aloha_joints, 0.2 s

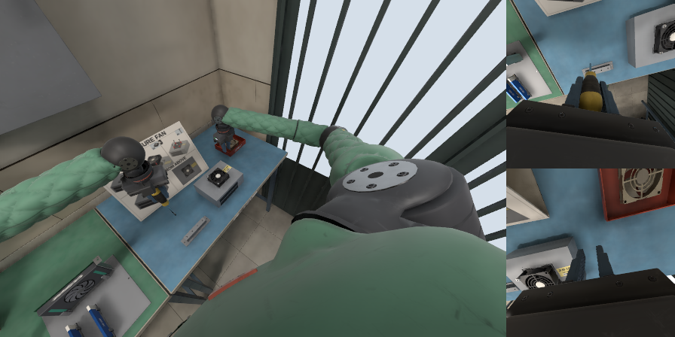R joints 42 51 -50 102 62 -95 24, 746 -354 129, 0 0 -100, 28 -96 0, 22. L joints 71 34 -81 127 75 -97 77, 556 18 260, 0 -1 -100, -22 -97 1, 29. Torso joints 878. Base. Head -38 50. Camera 125 -50 772, 50 -40 -77, -62 -79 0
[1.231, 0.601, -1.419, 2.216, 1.311, -1.692, 1.351, 0.26, 0.735, 0.890, -0.870, 1.788, 1.083, -1.656, 0.412, 0.20, 0.878, 0.000, 0.000, 0.000, -0.664, 0.872]

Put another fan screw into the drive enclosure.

[1.231, 0.602, -1.419, 2.216, 1.311, -1.692, 1.350, 0.00, 0.756, 0.877, -0.868, 1.700, 1.080, -1.639, 0.343, 0.20, 0.878, 0.000, 0.000, 0.000, -0.664, 0.872]
